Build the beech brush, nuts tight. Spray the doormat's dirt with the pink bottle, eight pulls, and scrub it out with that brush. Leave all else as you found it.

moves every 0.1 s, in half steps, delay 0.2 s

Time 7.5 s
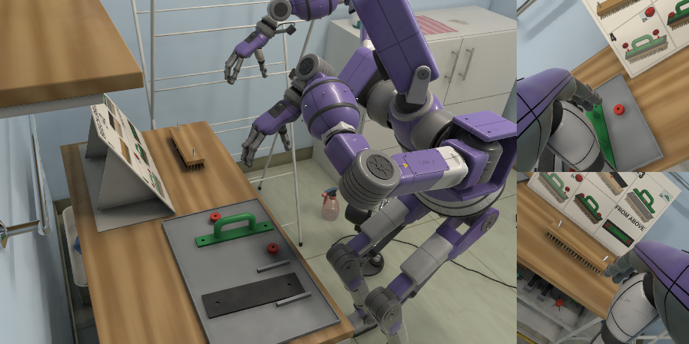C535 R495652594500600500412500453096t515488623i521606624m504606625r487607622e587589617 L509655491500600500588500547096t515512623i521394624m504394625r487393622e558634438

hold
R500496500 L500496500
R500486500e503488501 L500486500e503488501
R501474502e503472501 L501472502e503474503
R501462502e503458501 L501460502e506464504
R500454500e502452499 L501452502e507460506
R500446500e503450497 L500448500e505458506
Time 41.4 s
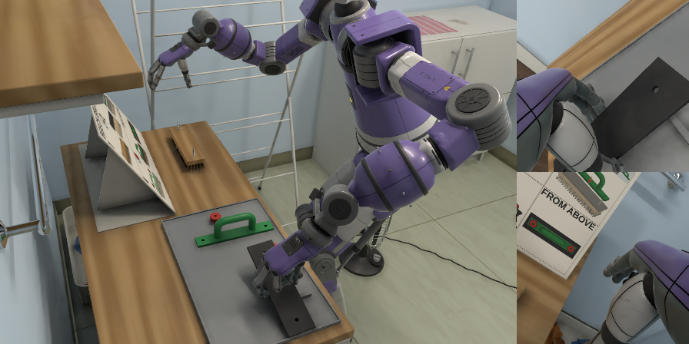C535 R434663598491599496409490461096t515488623i521606624m504606625r487607622e515655643 L517687417500600500591500540054t516488624i524419625m506418625r490459562e600597437

L499482503487500495500
L497474503481500493500i499509499m500511498r500499497
L497472503479500492500
L499474503481502491500
L499478503481502491500r500499498
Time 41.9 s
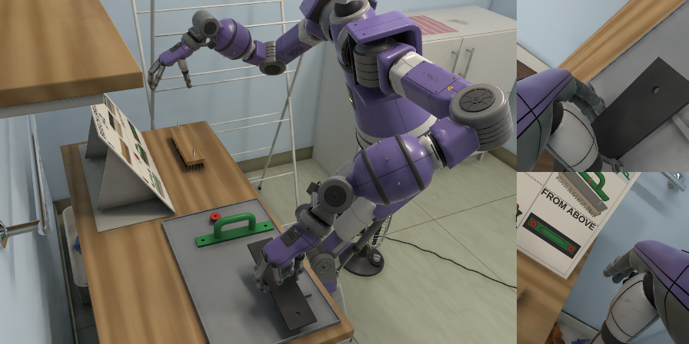C535 R434663598491599496409490461096t515488623i521606624m504606625r487607622e515655643 L517683417503599490591501540054t515488624i524420625m507419625r490459558e602597438

L499482503484500494500
L499488503489500496500
L500494500
hold
L500498500
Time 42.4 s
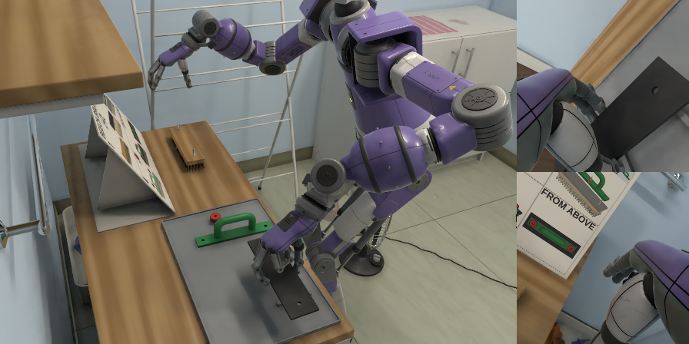C535 R434663598491599496409490461096t515488623i521606624m504606625r487607622e515655643 L517679417509597477592501540054t515488624i524420625m507419625r490458556e602597438

hold
hold
L491472519e508504503
L479448545
L467458571
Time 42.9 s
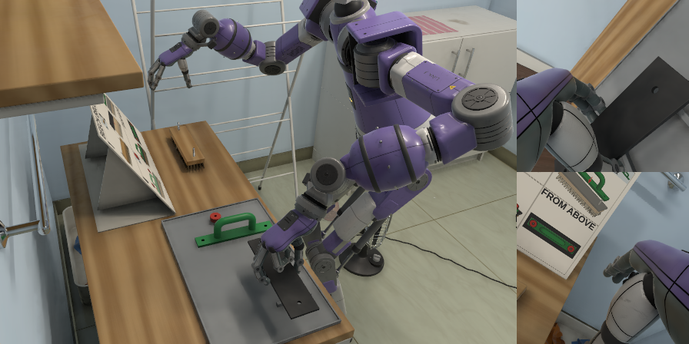C535 R434663598491599496409490461096t515488623i521606624m504606625r487607622e515655643 L517678417509597477592501540054t515488624i524420625m507419625r490458556e602597438

L459488587
L451500598
L452504597
L451504600
L453502599
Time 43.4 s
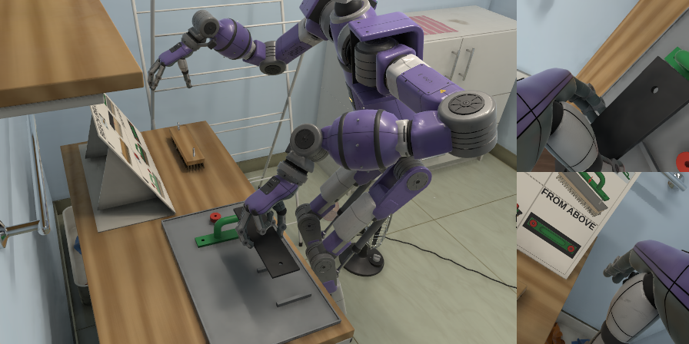C535 R434664598491599496409490461096t515488623i521606624m504606625r487607622e516655643 L506671440508597477592502540053t515488624i524420625m507419625r490458556e591600434

L451502600
L453502599
L454502596e374522508
L453502599e366518520
L452502597e368520533
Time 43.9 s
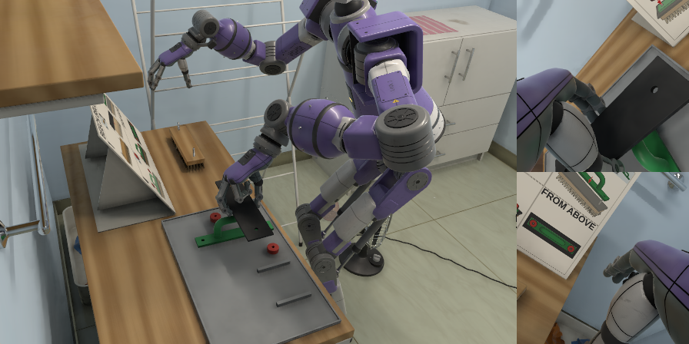C535 R434663598491599496409490461096t515488623i521606624m504606625r487607622e515655643 L495672463508597477592502540053t515488624i524420625m507419625r490458556e568605431

L453504594e373520546
L451504598
L449502599
L452504602
L453502599e405518580
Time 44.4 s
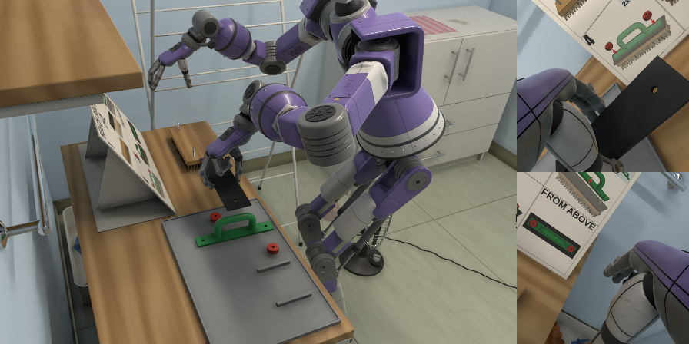C535 R434663598490599496409490461096t515488623i521606624m504606625r487607622e516655643 L482673489509597477592501540053t515488624i524420625m507419625r490458556e534610440

L453502599e411512588
L453502599
L452502597t502480497i499508499m499511498r500499500
L454502596
L455504598e448508597
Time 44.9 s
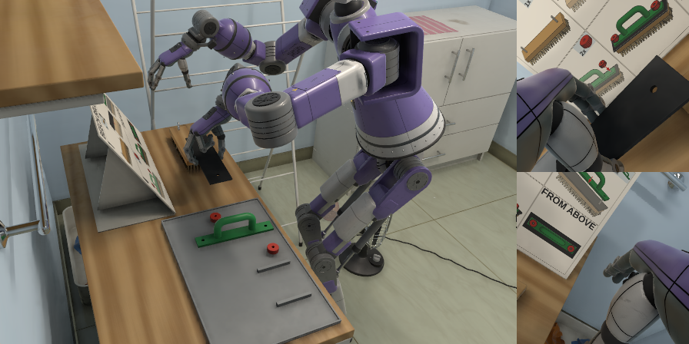C535 R434663598491599496409490461096t515488623i521606624m504606625r487607622e515655643 L469674517509597477592501540053t515488624i524420625m507419625r490457556e506616466

L453504599e456504600
L452502597e463502601
L453502594
L458510581
L467518566t499480497
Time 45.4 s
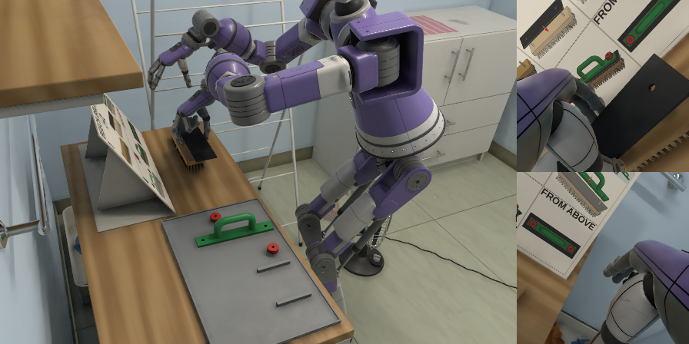C535 R434664598491599496409490461096t515488623i521606624m504606625r487607622e516655643 L458675540509597476592501540053t516488624i523420625m506419625r490457556e497618487

L478518543
L487510524
L495504509
hold
L500500500
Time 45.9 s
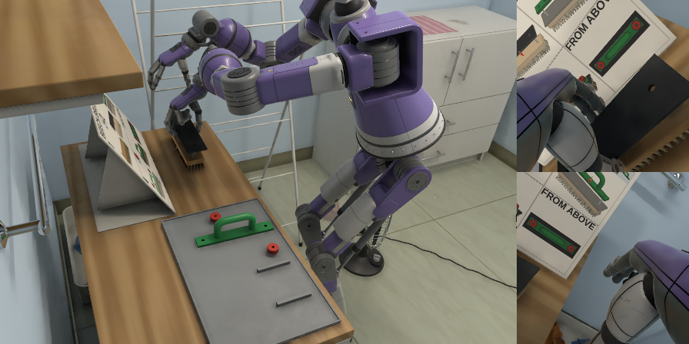C535 R434663598491599496409490461096t515488623i521606624m504606625r487607622e516655643 L451678553509597477592501540053t515488624i523420625m506419625r490457556e494620503

L499500498498500501500
hold
hold
L499502503492500497500
L500504504487500495500
L501504506489500496500
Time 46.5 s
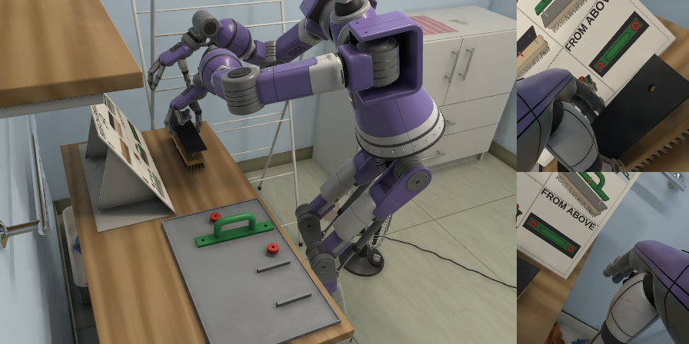C535 R434663598491599496409490461096t515488623i521606624m504606625r487607622e516655643 L451678553509597476592502540053t515488624i523420625m506419625r490457556e494620505

L502506504495500498500
L502508499
L502508499
L500506500
L500506500
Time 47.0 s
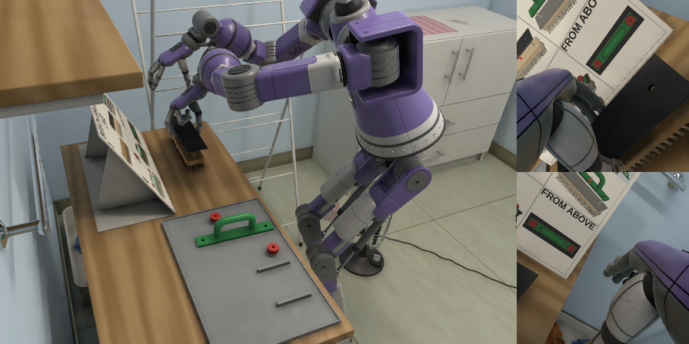C535 R434663598491599496409490461096t515488623i521606624m504606625r487607622e516655643 L451679554511594469592502540053t515488624i523420625m506419625r490457556e494621508

L500506500
L500506500
hold
hold
hold
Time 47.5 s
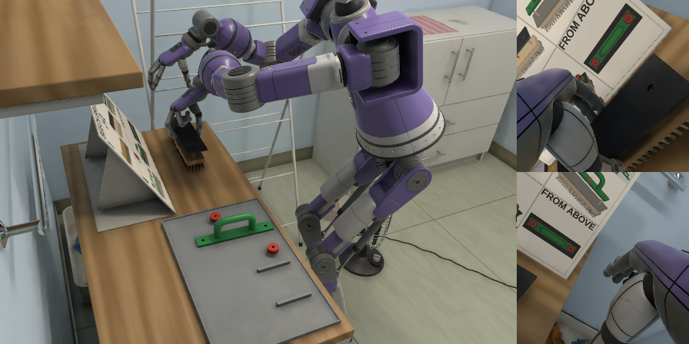C535 R434663598490599496409490461096t515488623i521606624m504606625r487607622e516655643 L451681554511594469592502540053t515488624i523420625m506419625r490457556e494621509

Lt501486498i500510499m500513497
L500498500499500503500t500489499
L500498500496500511500t500491499i500508499m500512497
L501496502491502519500t500491499m500509498e504514505
L502496504489504523500t500491499i500505500e507526506
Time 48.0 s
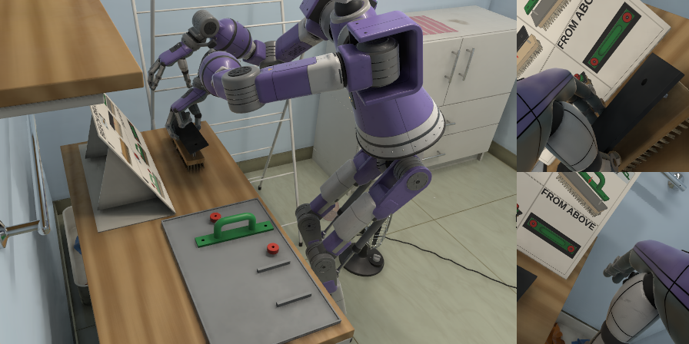C535 R434663598491599496409490461096t515488623i521606624m504606625r487607622e516655643 L451681554510594469592504540042t515480623i524424625m506422625r490457556e494622509

L501496502487504524500t501491500m500510498e510530507
L502496499488504526500t501492500e510528507
L502496499489504523500e510526507
L503500501493502514500m499509498
L501504502e508520503
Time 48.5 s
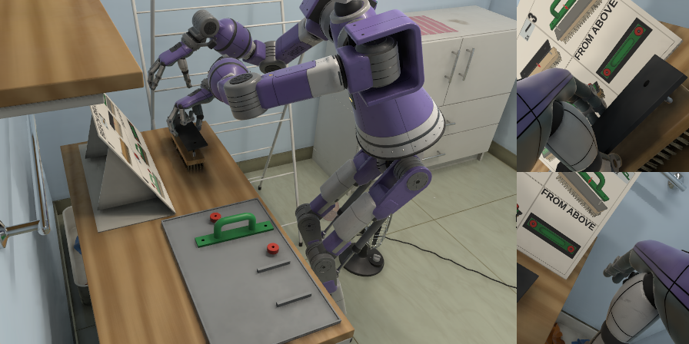C535 R434663598490599496409490460096t515488623i521606624m504606625r487607622e516655643 L451680554491591460590525536043t515482624i524424626m507422625r490457556e496627510

Li499504500e509520500
L499506498m500508498
Li499504499e506514499
L500504500t500491499
hold
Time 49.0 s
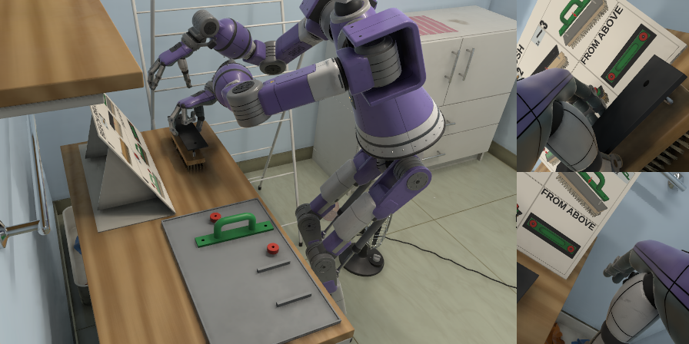C535 R434663598490599496409490461096t515488623i521606624m504606625r487607622e516655643 L451681554485589458589531534044t515482624i524424626m506423626r490457556e498633510

hold
L500500500
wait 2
L498500496496500502500e503508501
L497500495495502503500e504512500
L498502496e507514501
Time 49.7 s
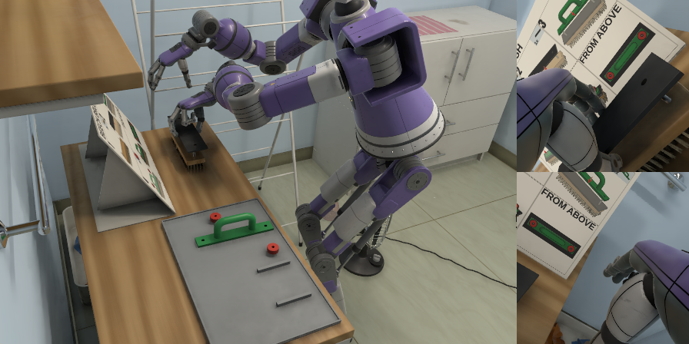C535 R434663598491599496409490461096t515488623i521606624m504606625r487607622e516655643 L451681554485589457589531534043t515482624i524424625m506423626r490457556e499634510

L497502499e507512501
L500504500498500501500
hold
hold
hold
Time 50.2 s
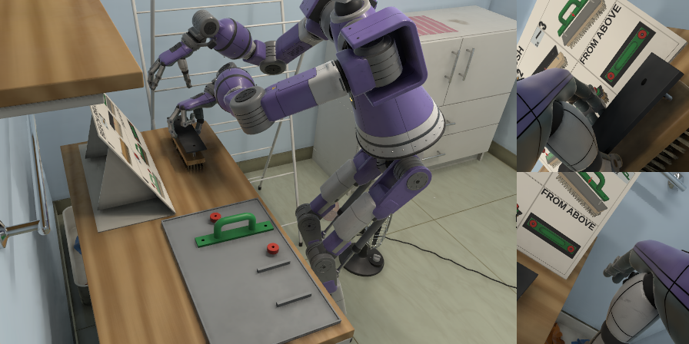C535 R434664598491599496409490461096t515488623i521606624m504606625r487607622e516655643 L450682553483588455589533532043t515482624i524424625m506423626r490457556e500637510

L500502500
L500504500
L500504500
L500504500
L500506500
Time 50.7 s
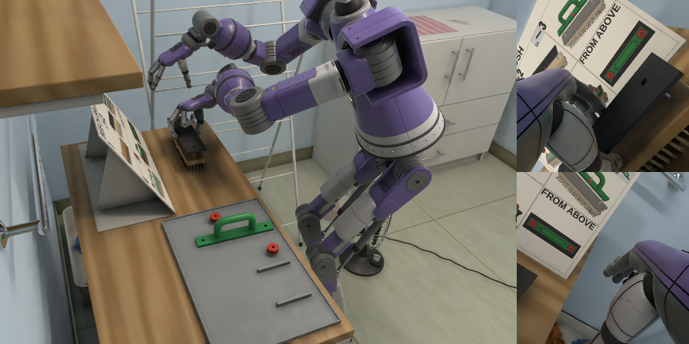C535 R434663598491599496409490461096t515488623i521606624m504606625r487607622e516655643 L450682553483588455588534532043t515482624i524424625m506422626r490457556e500637511

L500508500
L500508500
L499510498t503493500m499510497
hold
hold
L500502496
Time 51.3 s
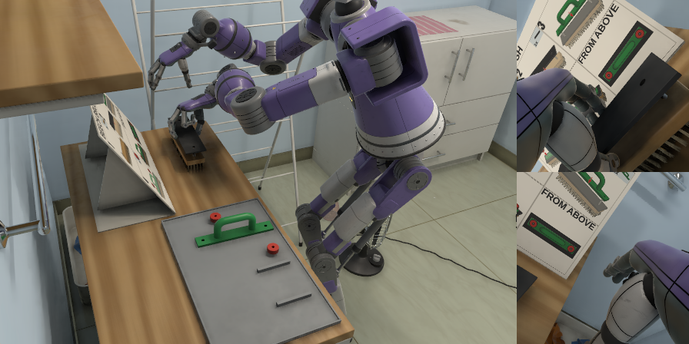C535 R434663598490599496409490461096t515488623i521606624m504606625r487607622e516655643 L450683553483588455589533532042t513480623i524423625m506422626r490457556e501637511

L500498496t505494500i500505500
L499496498
L497496499501498502500
hold
L498498501500498500500t500492499m500509497
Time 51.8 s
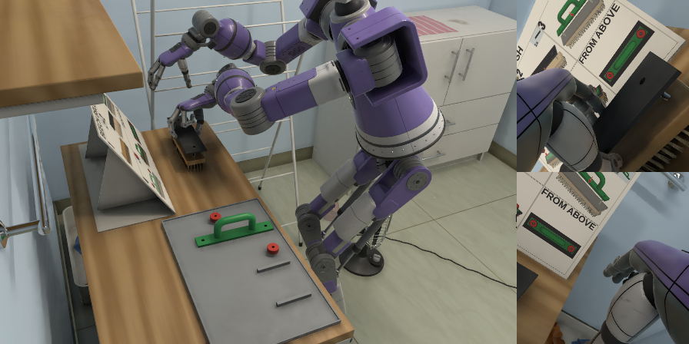C535 R434664598491599496409490460096t515488623i521606624m504606625r487607622e516655643 L450682553483588455589533532043t516482624i524424626m506423625r490457556e500637511

hold
hold
L500498500504502494500t498491499m500508498
L500496500509504487500
L499496498510506484500
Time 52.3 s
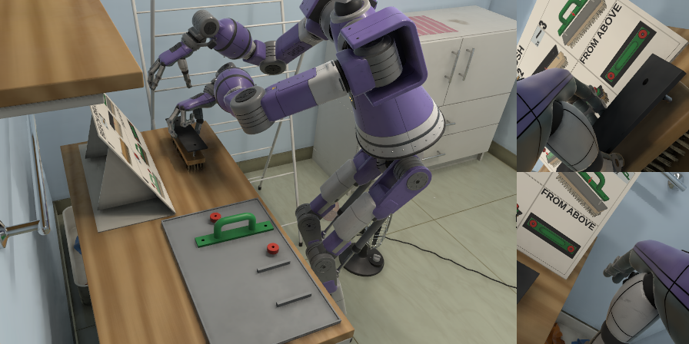C535 R434663598490599496409490461096t515488623i521606624m504606625r487607622e516655643 L450682553484588455588533533043t517482624i524424626m506423625r490457556e500637511

L499496498510506484500
L500498500
L501502497503500497500
hold
L500502500
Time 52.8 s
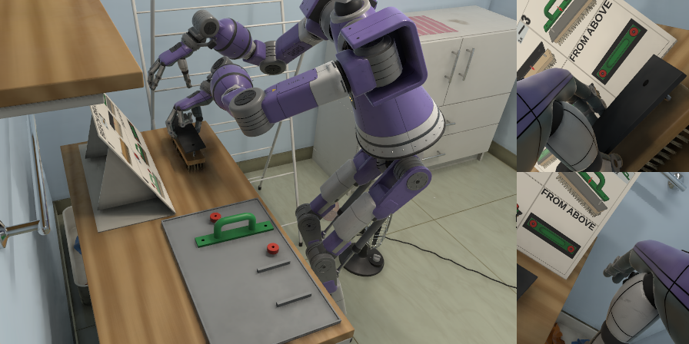C535 R434663598490599496409490461096t515488623i521606624m504606625r487607622e516655643 L450682553493592462593520532043t515482624i524424626m506423625r490457556e500636507

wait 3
L499502498501498502500
L497502499502496504500
L499504498
hold
L500502500
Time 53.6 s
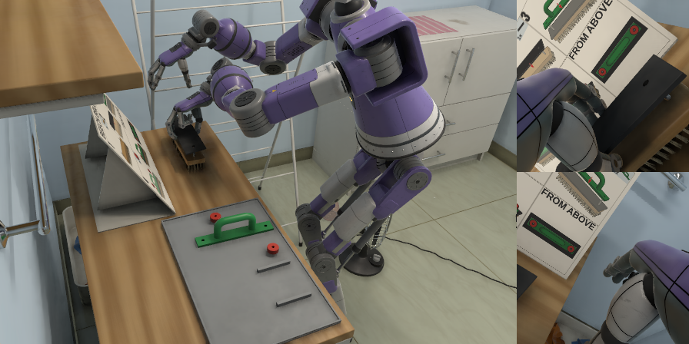C535 R434663598491599496409490461096t515488623i521606624m504606625r487607622e516655643 L450682553492593463592521534043t515482624i524424626m506423625r490457556e500637507

hold
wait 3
L503500501
hold
L500502500
L500504500t499492499
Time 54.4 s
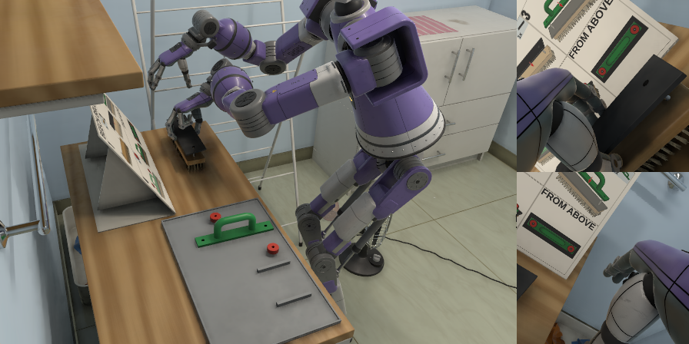C535 R434663598491599496409490461096t515488623i521606624m504606625r487607622e516655643 L450683553492593463592521534043t515482624i524424626m506423625r490457556e501637507

L500504500
L500504500
L500504500
hold
hold
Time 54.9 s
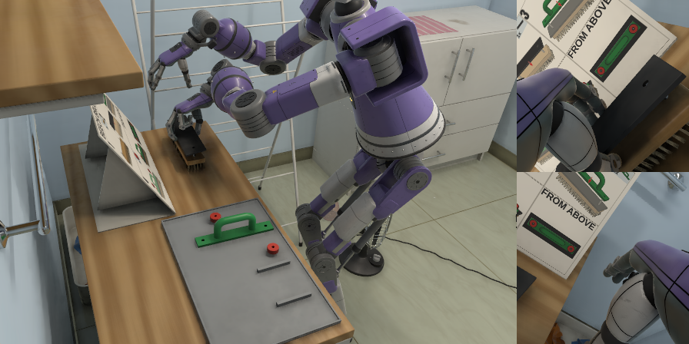C535 R434663598490599496409490461096t515488623i521606624m504606625r487607622e516655643 L450683553492593463592521534042t514481623i524424626m506423625r490457556e501637508

L499504498t500497500i500502500m500505499
Lt501500500i500501500m500501500
Lt500501500i500499500m500499500
Lt500502500i500498500m500498500
Lt500503501i500498500m500498500
Li500498500
Lt500504501
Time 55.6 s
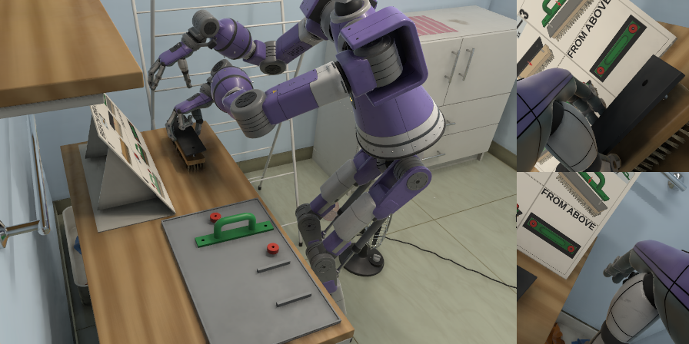C535 R434663598491599496409490461096t515488623i521606624m504606625r487607622e516655643 L450683553492593463592521534045t514482623i524422626m506420626r490457556e501637508

hold
Lt501505500
Lt501506500
Lt501511501i500495500m500496500r500501501
Lt502513501i500494500r500501505
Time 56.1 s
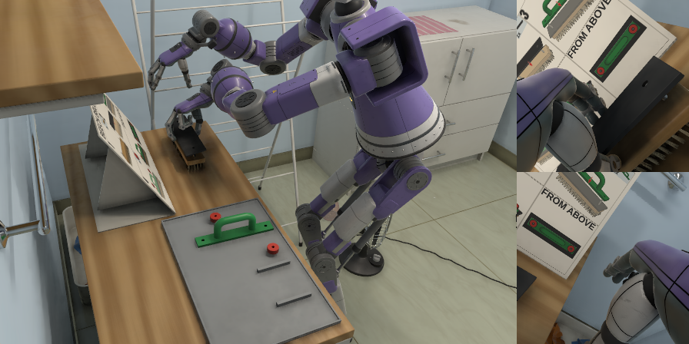C535 R434663598491599496409490461096t515488623i521606624m504606625r487607622e516655643 L450683553492593463592521534047t514483623i524420626m506420626r490457556e501637508

L502502499t502515501r500503507
L502504499t503514500i500499499r500502507
Lt501503500r500501505
Lt500496501
Lt499499500i500495500m501494499
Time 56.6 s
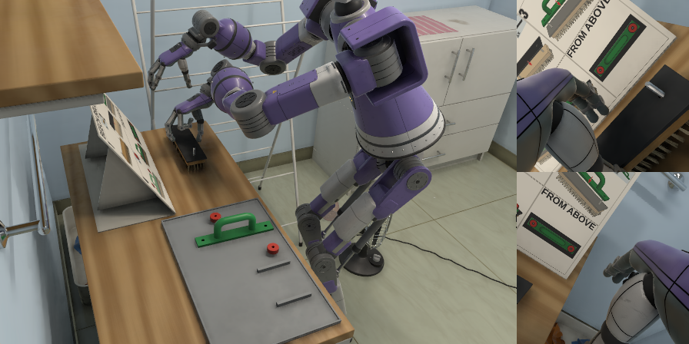C535 R434664598491599496409490461096t515488623i521606624m504606625r487607622e516655643 L450684553492593463592521534067t516498624i524415625m506416626r490460564e501638508

L500498500t499500500r500500501
L500496500t499503500i500493501m500493500
L500496500t500505500i500493500m500494500
L500496500t500504500i500496500
L500496500t500506500i500494500m500494500
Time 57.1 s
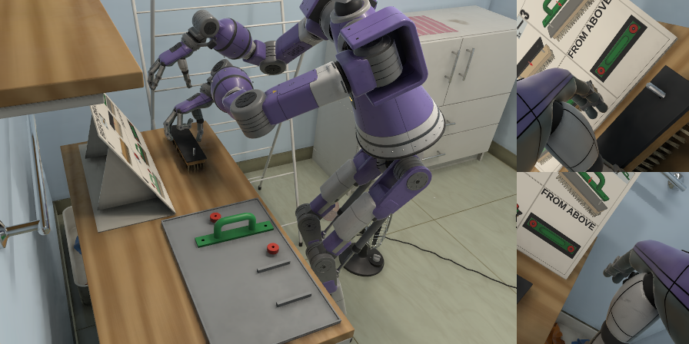C535 R434663598490599496409490461096t515488623i521606624m504606625r487607622e516655643 L450683553492593463592521534074t515498624i524409626m506409625r490460566e501637508

L500496500
hold
hold
hold
L501456497t500497500i500502500m500503500e488476492
L505416491499504498500t500492500i500507500m500508500e480458481
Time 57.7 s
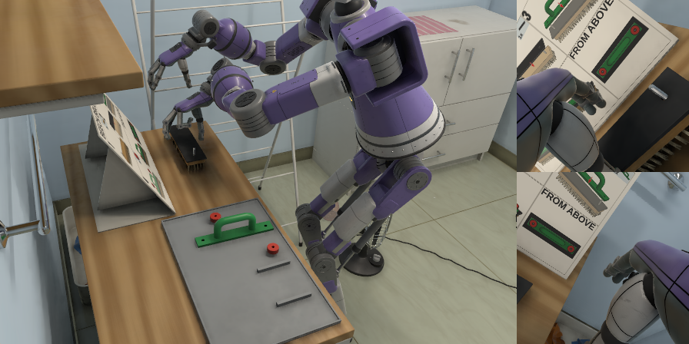C535 R434663598491599496409490461096t515488623i521606624m504606625r487607622e516655643 L450682553492593463592521534087t515505624i524401626m506402625r490460566e501637507

L514418469501514497500t500488500i500511500m500512500e486462442
L525448444504526494500t500489500i500510500m500512500
L530472427505532491500t500489500i500510500m500512500
L533490423505536491500t500490500i500510500m500505500
L535502424505536491500t500497500i500509500m500505500
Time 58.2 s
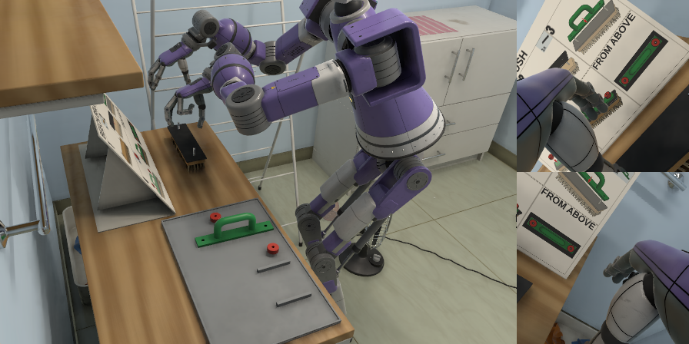C535 R434664598491599496409490460096t515488623i521606624m504606625r487607622e516655644 L453668547490593465595519525066t515494625i524412626m506414625r490460566e498630496

L534504427507536490500t500497500i500504500m500504500e553484385
L534504425506534489500t500501500m500501500e561478385
L534504425505534491500t500495499i499503499m500502499r500500499e571474392
L534504427505534491500t500499500i500501500m500501500r500501500
L534504427507536490500t500498500i500502500r500501500
